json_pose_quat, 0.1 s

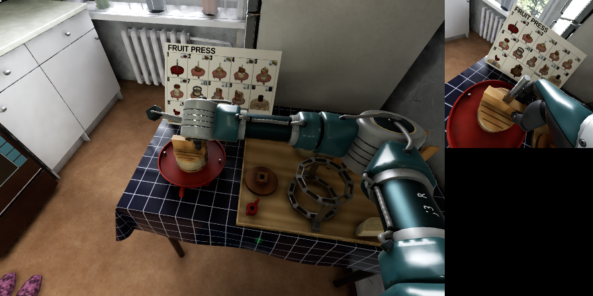R 545 82 134, 3 14 -99, 99 -13 2, 15, tips 15 32 124, 23 61 125, 6 62 125, -10 43 56, -22 42 51. Base. Camera 132 1 597, 65 2 -76, 4 -100 0
{"arm": {"position": [0.545, 0.082, 0.134], "rotation": [0.040, -0.751, -0.657, -0.058], "gripper": 0.015, "thumb": [0.015, 0.032, 0.124], "index": [0.023, 0.061, 0.125], "middle": [0.006, 0.062, 0.125], "ring": [-0.010, 0.043, 0.056], "little": [-0.022, 0.042, 0.051]}, "base": [0.000, 0.000, 0.000]}

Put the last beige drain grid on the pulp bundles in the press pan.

{"arm": {"position": [0.544, 0.082, 0.127], "rotation": [0.040, -0.751, -0.657, -0.059], "gripper": 0.000, "thumb": [0.017, 0.052, 0.117], "index": [0.022, 0.052, 0.122], "middle": [0.006, 0.053, 0.121], "little": [-0.021, 0.041, 0.051]}}
